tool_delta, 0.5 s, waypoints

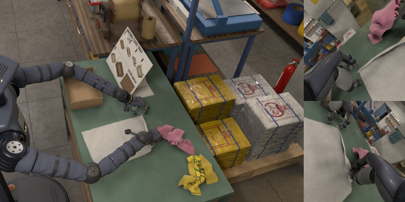R 157 1408 1041, 16 98 6, 44 -13 89, 0, tips 13 41 125, 23 54 126, 6 57 125, -10 43 56, -22 42 51. L 87 1409 1258, 16 99 6, -95 17 -25, 37, tips 15 -20 124, 24 -73 126, 7 -71 125, -10 -41 64, -21 -39 58. Base. Camera 2270, 8 72 69, 99 -11 0

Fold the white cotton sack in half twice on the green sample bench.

R500500500t505525489i498488494m499489495r500500500l500500500 L493473501500500500505t500502500i499498499m500496501r500500502l500500500 B500500500
